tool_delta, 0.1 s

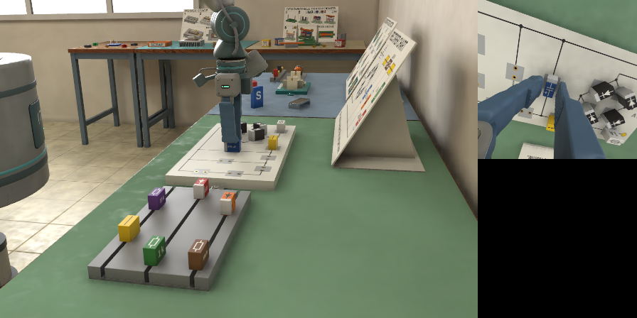R -19 303 1067, 1 100 1, 21 -1 98, 26. Base. Camera 356, -1 32 95, 100 2 0

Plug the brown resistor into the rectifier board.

R499495478500500500506 B500500500
